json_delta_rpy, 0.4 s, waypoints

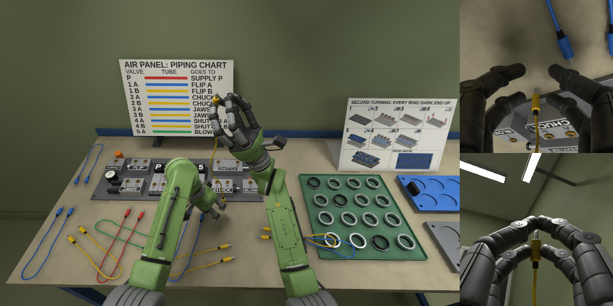R 518 13 475, 18 49 85, 91 -41 4, 0, tips 19 -4 147, 18 7 148, -18 11 147, -18 -13 147. L 517 59 46, 14 -27 -95, 58 80 -14, 23, tips 18 20 146, 18 -19 147, -18 -20 146, -18 20 146. Base. Head 0 46. Camera 114 0 741, 70 0 -72, 0 -100 0

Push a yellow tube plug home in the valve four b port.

{"right": {"position": {"x": 0.0, "y": 0.2, "z": 0.1}, "thumb": {"thumb_x": 0.0, "thumb_y": 9.5, "thumb_z": -4.4}, "index": {"index_x": 0.0, "index_y": -13.1, "index_z": -6.3}, "middle": {"middle_x": 0.0, "middle_y": -10.8, "middle_z": -4.3}, "ring": {"ring_x": 0.0, "ring_y": 11.1, "ring_z": -3.8}}, "left": {"position": {"x": 19.5, "y": -16.4, "z": -9.6}, "rotation": {"roll": -0.1, "pitch": 0.2, "yaw": 0.9}, "grip": 0.15, "thumb": {"thumb_x": 0.0, "thumb_y": -2.0, "thumb_z": -0.5}, "index": {"index_x": 0.0, "index_y": 3.0, "index_z": -0.5}, "middle": {"middle_x": 0.0, "middle_y": 2.5, "middle_z": -0.5}, "ring": {"ring_x": 0.0, "ring_y": -2.5, "ring_z": -0.5}}}
